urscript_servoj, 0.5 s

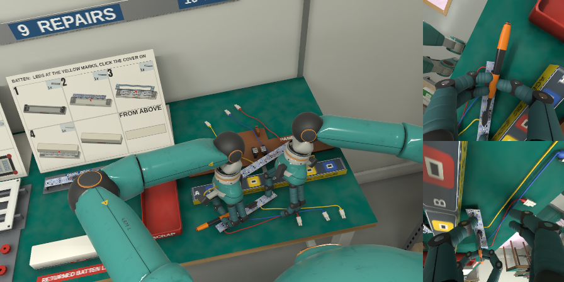R joints 77 39 -57 100 86 -83 -132, 417 4 29, -20 32 -93, -91 -41 5, 54, tips 0 -36 145, 12 35 146, -12 35 146. L joints 92 53 -80 109 -89 90 103, 401 147 28, -19 14 -97, 88 47 -10, 6, tips 0 13 130, 12 -9 130, -12 -13 128. Torso joints 437. Base. Camera -82 176 910, 65 -3 -76, -17 -98 -10
servoj([1.3439, 0.6735, -0.9926, 1.7470, 1.4928, -1.4489, -2.3007]) # right
rq_move(145) # right
set_thumb([0.000, -0.036, 0.145]) # right
set_index([0.012, 0.035, 0.146]) # right
set_middle([-0.012, 0.035, 0.146]) # right
servoj([1.6144, 0.9298, -1.3894, 1.9014, -1.5570, 1.5658, 1.7978]) # left
rq_move(242) # left
set_thumb([0.000, 0.013, 0.130]) # left
set_index([0.012, -0.009, 0.130]) # left
set_middle([-0.012, -0.013, 0.128]) # left
set_torso([0.437])
set_base([0.000, 0.000, 0.0000])

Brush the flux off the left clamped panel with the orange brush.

servoj([1.3439, 0.6686, -0.9971, 1.7337, 1.4967, -1.4542, -2.3029]) # right
rq_move(141) # right
set_thumb([0.000, -0.038, 0.146]) # right
set_index([0.012, 0.036, 0.146]) # right
set_middle([-0.012, 0.036, 0.146]) # right
servoj([1.5759, 1.0589, -1.3863, 2.0064, -1.5686, 1.5529, 1.7695]) # left
rq_move(255) # left
set_thumb([0.000, 0.002, 0.125]) # left
set_index([0.012, 0.008, 0.117]) # left
set_middle([-0.012, -0.007, 0.126]) # left
